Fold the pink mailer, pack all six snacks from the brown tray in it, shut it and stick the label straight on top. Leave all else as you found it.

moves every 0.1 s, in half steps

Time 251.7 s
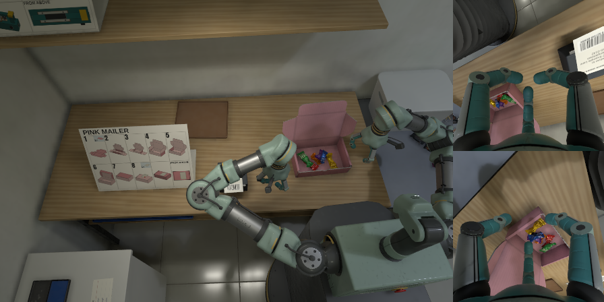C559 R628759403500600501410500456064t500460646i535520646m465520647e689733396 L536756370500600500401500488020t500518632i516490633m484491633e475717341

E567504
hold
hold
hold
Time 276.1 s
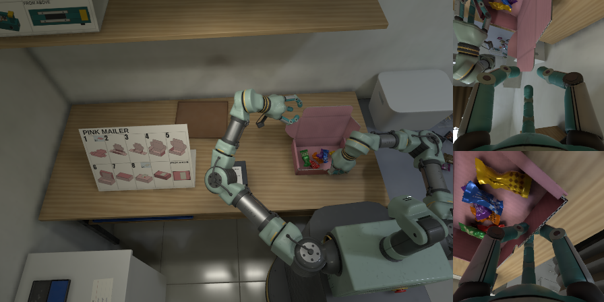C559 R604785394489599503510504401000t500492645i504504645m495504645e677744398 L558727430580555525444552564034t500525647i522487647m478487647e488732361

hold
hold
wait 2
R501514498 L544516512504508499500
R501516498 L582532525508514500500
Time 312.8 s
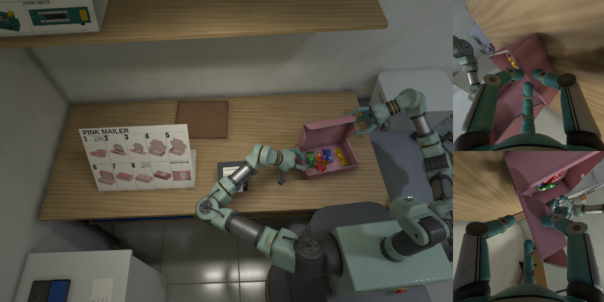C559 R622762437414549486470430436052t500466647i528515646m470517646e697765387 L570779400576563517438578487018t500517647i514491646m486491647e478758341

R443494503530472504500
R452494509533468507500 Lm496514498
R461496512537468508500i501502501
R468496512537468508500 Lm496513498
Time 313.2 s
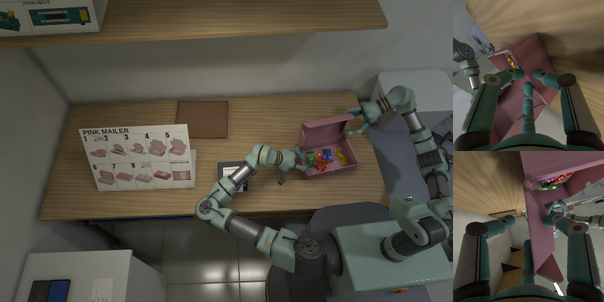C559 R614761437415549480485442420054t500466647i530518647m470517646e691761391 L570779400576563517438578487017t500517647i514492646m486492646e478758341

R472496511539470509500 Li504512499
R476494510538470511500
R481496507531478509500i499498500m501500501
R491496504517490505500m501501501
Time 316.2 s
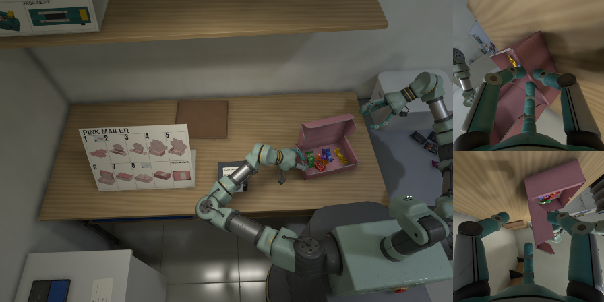C559 R640754443428568484469448420079t500451647i540523647m459524647e703746390 L571778401576563517439578486017t500518647i516496646m484496646e478758341

R515398515550454441500t500475500i524514500m477514500 L493492494499500504500
R492406492552454442500t500476500i524514499m476514500 L493494490i506506500
R467420470552454442500t500480500i519511499m481511500 L493498490499500504500i505505500m496503500
R451432459552454442500 L496504493t500498499i504503500m498501500
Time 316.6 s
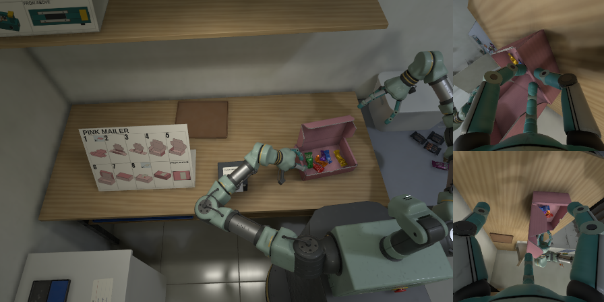C559 R639740442459591493481484403142t500421647i568539647m431540647e697720392 L570778400575564517438577486023t500519647i520499647m480498647e477756341

R440446454550454441500t500494499 L499510496t500497499i503502500m499500500
R431458451547454443500 L501516498i502501500m500499500
R406480449544458448500e427444508 L501522498i501501500
R386504449540462453500e408464516 L501524498t500498499i500501500m501499499
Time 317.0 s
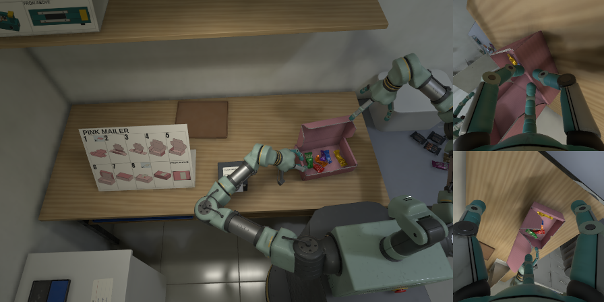C559 R627734435489599513506513401142t500418646i571541647m429541647e689706392 L569779400575564517438577487022t500517646i520494647m480494648e477757341

R384550453533470464500 L502526499t500500499i499502500m501502499
R404590458524478475500 L502528499t500501500i498502500m502502499
R443618465512488487500 Li497503500m503503499
R478620473 Li496504499m504505499
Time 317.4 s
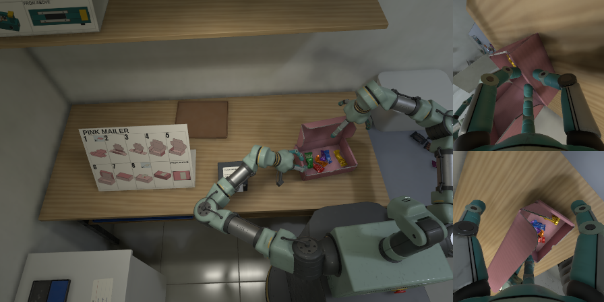C559 R612748428502597525521524405142t500418646i571541647m429541647e677709396 L568780399576563517439578487025t500517646i519488648m481488648e477758340

R498586485 Li496506498m505507498
R504546493 Li495508498m505508498
L509520498m506509497
Li494509498
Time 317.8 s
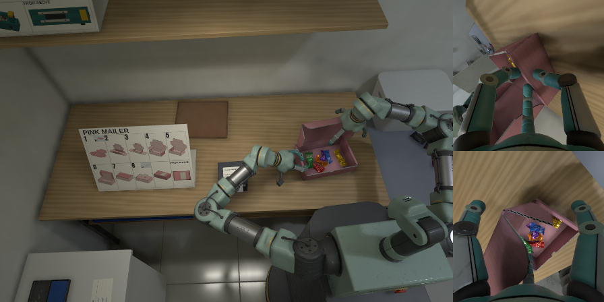C559 R612757427502597525521524405142t500418646i571541647m429541647e678717398 L569780400576563517439578487025t500517646i519487647m482488647e477758340

Li493510498m507510498
Lm507511497
Li492512497m508511497
Lm508512496
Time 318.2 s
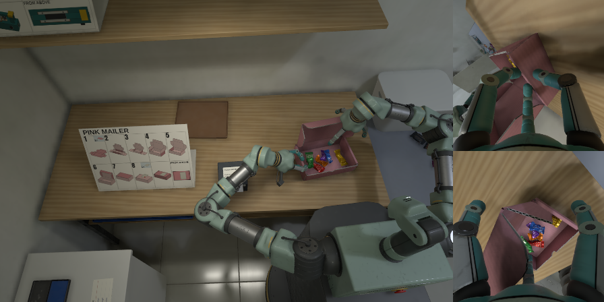C559 R612757427502597525521524405142t500418646i571541647m429541647e678717398 L569780400576563517439578487024t500517646i518488648m482488648e477758340

R506498500 Li492513496m509512496
Li491513495m509513495
Li491514495
Li490514495m510514495
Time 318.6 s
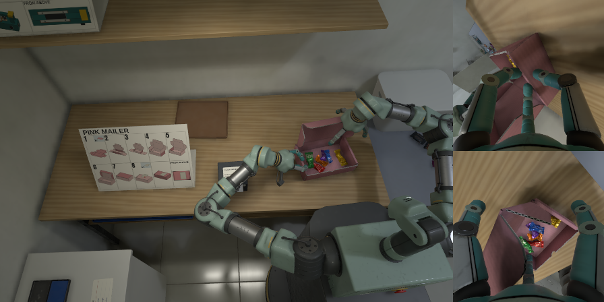C559 R613757427502597525521524405142t500418646i571541647m429541647e679717397 L569780400576563518439578487023t500517646i517488648m482489648e477758340

Li490515494
Li490515494m510514494
Li490515494m511515494
L504516499i489516493
L504504499m511515493
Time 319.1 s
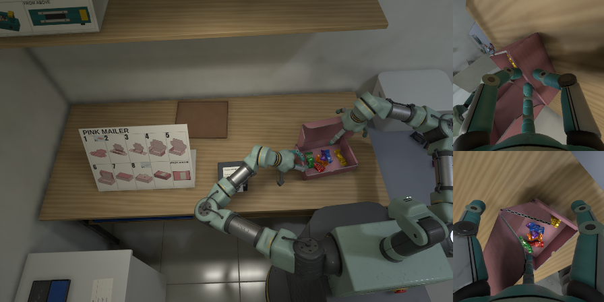C559 R613757427502597525521524405142t500418646i571541647m429541647e679717397 L569780400576563518439578487022t500517646i517489647m483490647e477758340

L502494499i489516493
L501486498
L499484498
L499486498i493508495m507507495
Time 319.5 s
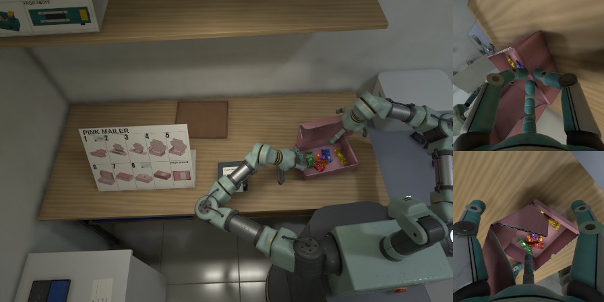C559 R613757427502597525521524405142t500418646i571541647m429541647e679717397 L570778400575564517438577486012t500519647i512498645m489498645e477757341

L499488496i496506496m504505496
L498490493t500496499i499504498m502503498
L496492493500502500500i500502499m501502499
Lt500495499i501501499m500500499
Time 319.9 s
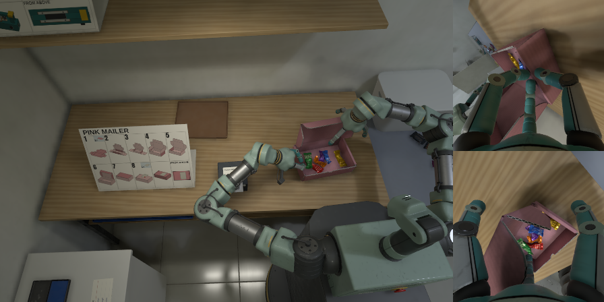C559 R613757427502597525521524405142t500418646i571541647m429541647e679717397 L569777399575564516437577486011t500520647i510499644m490499644e477756341

L499496496t500495499i502500500m499499500
Lt500495499i503499501m498498501
Li503498501m497498501
Lt500496498i503497501m497497501
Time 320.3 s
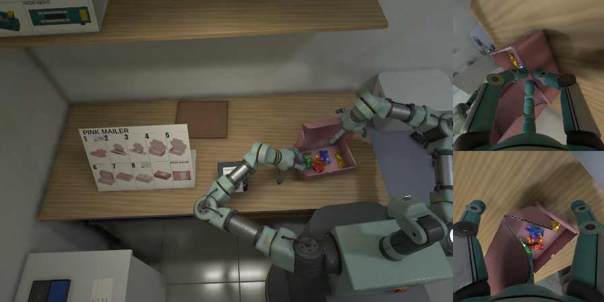C559 R613757427502597525521524405142t500418646i571541647m429541647e679717397 L568777399575564516437577486012t500517647i512496645m488496645e477756341

Li503497501m497497501
Li502497501m497497501
Lt500501500i501497501m498497501
Lt500503501m499498501
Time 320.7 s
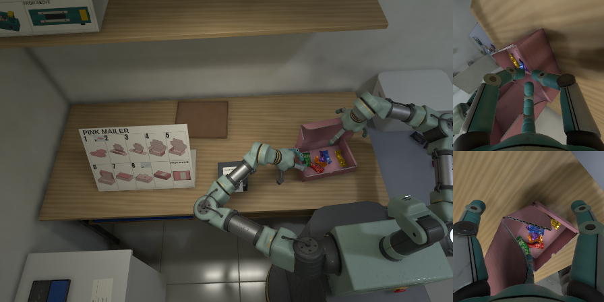C559 R613757427502597525521524405142t500418646i571541647m429541647e679717397 L568776399575564516437577486016t500515645i515493646m485492646e477756341

hold
hold
hold
hold
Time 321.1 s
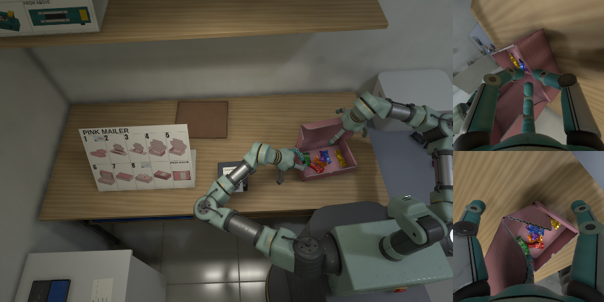C559 R613757427502597525521524405142t500418646i571541647m429541647e679717397 L568777399575564516437577486018t500517646i515492646m485491646e477756341

R494500486502502501500 L496498491
R488500476 L492498485502500501500
R486500475 L492502485
R492498485500502500500 L496508491
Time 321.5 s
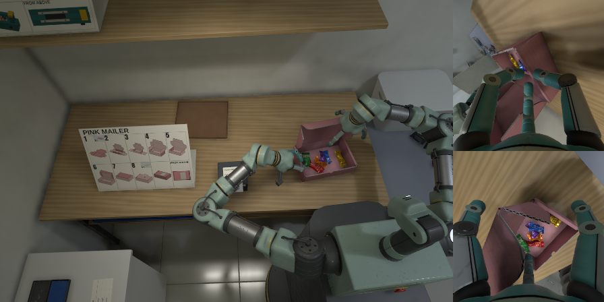C559 R611757424502597526520525405142t500418646i571541647m429541647e678717398 L567777397575564516437577487018t500517646i515492646m485491646e476755339

L501514496
R502498499 L502516499
L502518499
L503518497
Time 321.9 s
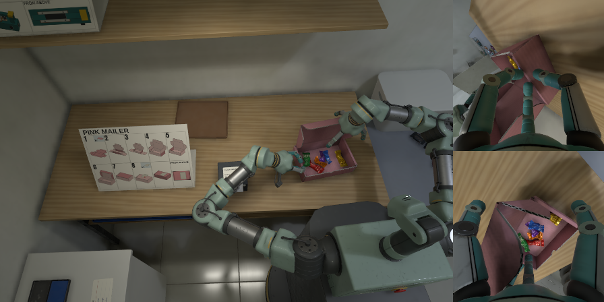C559 R611757424502597525520525405142t500418646i571541647m429541647e677717398 L567779397575564516438577487020t500517646i515490646m485490647e475756338

L503520497
L504520499m500504500
hold
Li500506500
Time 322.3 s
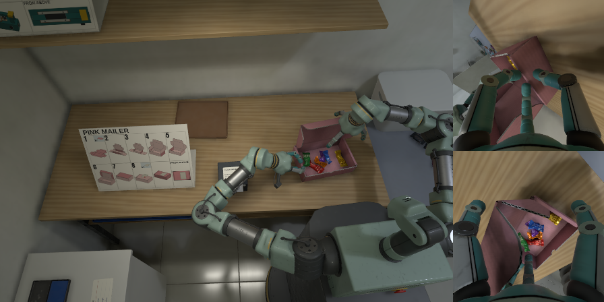C559 R611757424502597526520525405142t500418646i571541647m429541647e677717398 L566780397576563517438578488023t500517646i515486647m485486647e475757337

L509516498i499507500m501507499
Li499508500m501508499
Li499509499m501509499
Li499510499
R504490485499500498500 Lm500510499
R510478457495502495500 Li499511499m500511499
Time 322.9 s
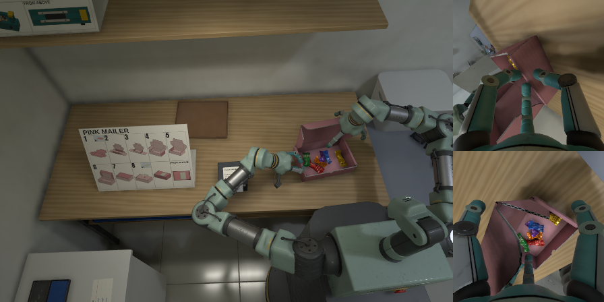C559 R611757423502597525520524405142t500418646i571541647m429541647e677717398 L566779397576563517439578488022t500518646i515486647m485487647e475757337

R516468430489502488500 Li499512499m500511499
R516470415483502485500 L507518498i499513499m500512499
R510482412478508481500 Li499513498m500513499
R502500411472516480500e463470498 Li500514498m500513499
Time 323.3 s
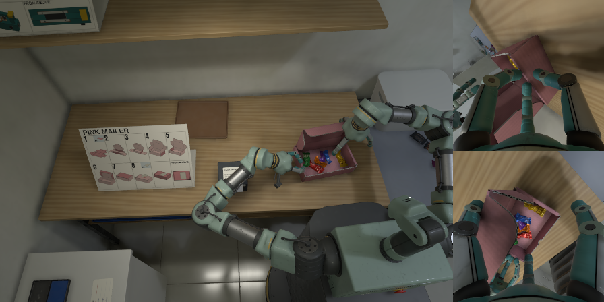C559 R613752411510598518520516403142t500417646i571541647m429541647e676710396 L567779397576562517439578488021t500518646i515487647m485488647e475757337

R495514415471526477500t500501501e452474499 Li500514498m499514499
R487526421470534473500t500502501e439484502 Li500515497m499514498
R480524430475540470500e427484500 Li500515497
R475518441483542466500t500505502e418482498 Li500516497m498514498
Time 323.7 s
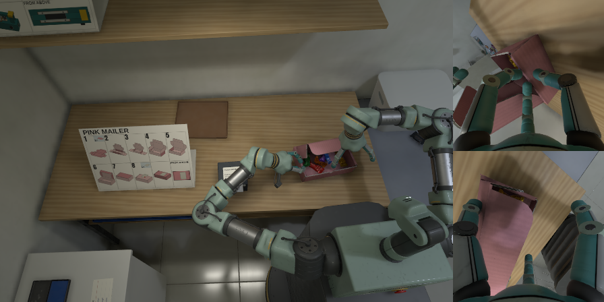C559 R612755397525597500503499400142t500412644i571541647m429541647e667706396 L567779397576562517439578488020t500518646i515488647m486489647e475757337

R472508446487544465500e412470490 Lm498514498
R466502451491544464500t500511505e409462483 Li500516497m498515497
R470500460494536471500t500512505e424468483 L502522499496500505500
R480498476495522482500t500512505 L502522499i501516498m499516496
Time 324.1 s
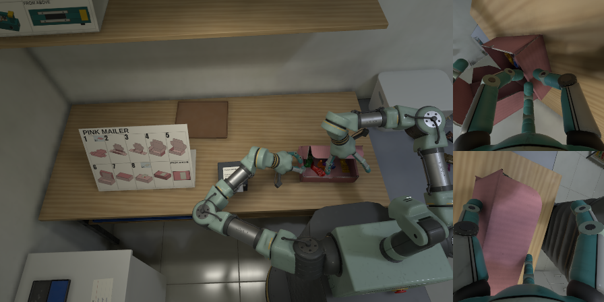C559 R607756389542590487478496403142t500416646i571541647m429541647e652701394 L567779397576562516439578488019t500518646i514488646m483498646e475757337

Rt500509503 Lm501501499
Lm501492501
Lm500490502
Li501521497m500492501
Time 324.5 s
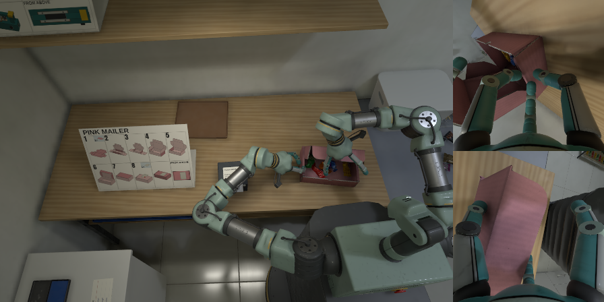C559 R606756387545588484473496404142t500420648i571541647m429541647e650700393 L567780397576563516439578487019t500518646i514486647m484496646e475757338

Rt500504501 Li501521497
Li501522496
Rt500503501 Li501523496
hold
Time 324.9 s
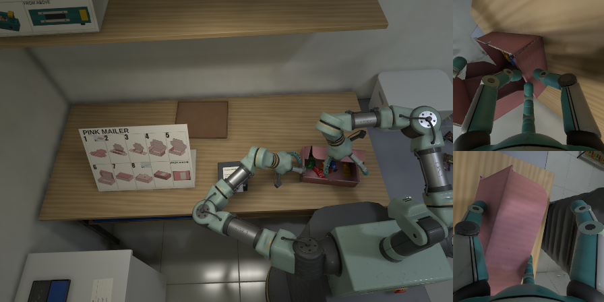C559 R606756387545588484473496404142t500420647i571541647m429541647e650700393 L567780397576563516439578487020t500518646i514486647m484491646e475757338

Rt500503501 Li501524496
Rt500503501 Li501525496
hold
R502500499500500500500t500502501 Li502526495
L504524499
R501498496499498504500 L504526499i502527494
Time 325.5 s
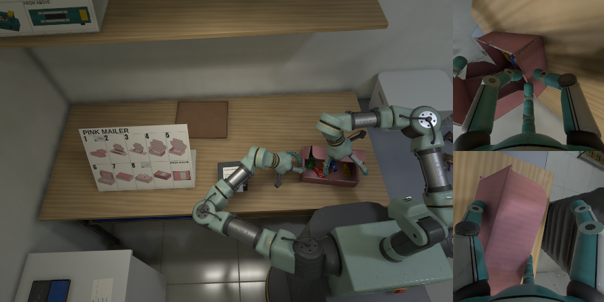C559 R606756387545588484473496404142t500419647i571541647m429541647e650700393 L567779397576562516439578487020t500518646i514487647m484491646e475757338

R502490484491498518500t500502500 L504528499i503527494
R502484471483498531500 Li503528494
R494486463484508529500
R482490460489518516500 Li502530493
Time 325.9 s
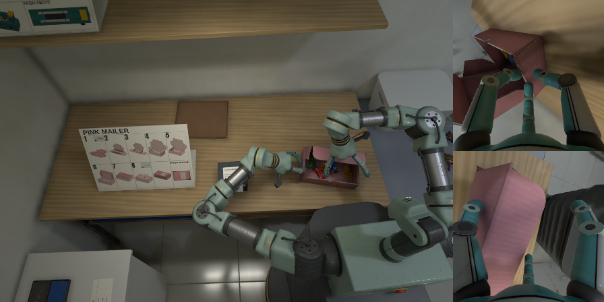C559 R606754384534591478474487404142t500415645i571541647m429541647e656704395 L567780397577562516439578487021t500518646i515486647m484491646e476758338

R470500465499530498500t500506503 Li502531493
R463508469502538484500t500507503
R460514474507542477500t500507503e443510496 Li501532492
R461514477507542477500t500507502e446502493 Li501533492
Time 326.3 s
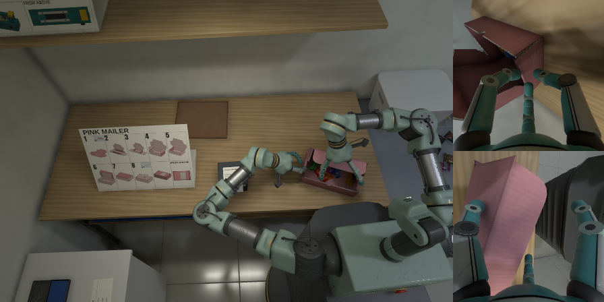C559 R600755378534590472455490411142t500417646i571541647m429541647e650707396 L567780397577562516439578487022t500518646i516485648m484491646e476758338

R473508484505530483500e460498493 Li500534491
Re480500496 Li499535490
R497500497t500505502 Li499536490
Li498537489
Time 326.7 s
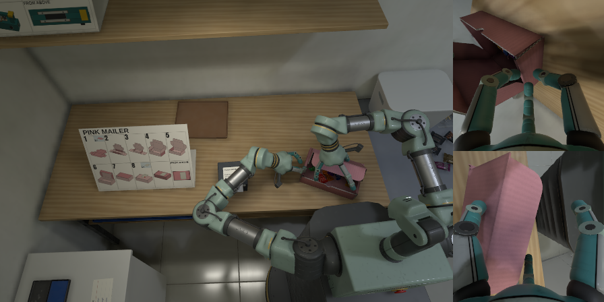C559 R597756376537588470443496418142t500419647i571541647m429541647e645707395 L567780397577562516439579487022t500518646i516485648m484491646e476758338

hold
Li497538488
Rt500504501
Rt500503501 Li496538487
L501524498
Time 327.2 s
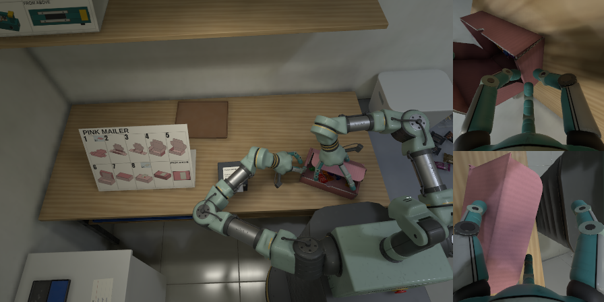C559 R597756376537588470443496418142t500419647i571541647m429541647e645707395 L567780397577562516439579487022t500518646i516485648m484491646e476758338

R503502497502498507500 Li495538487
R505504489507494519500t500503501
R509508484512492530500t500503501 Li495538486
R510512480514490537500t500502501
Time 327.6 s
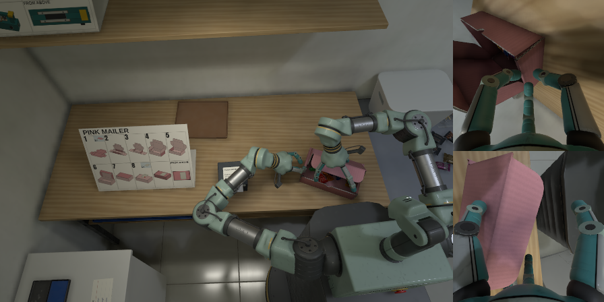C559 R597757375531591474446495416142t500419647i571541647m429541647e649709396 L567780397577562516439579487021t500518646i515486647m484491646e476758338

R507518481514494537500 Li494538486
R504526485512502537500
R503526488508508529500
R502520494503508519500t500501500 Li494538485
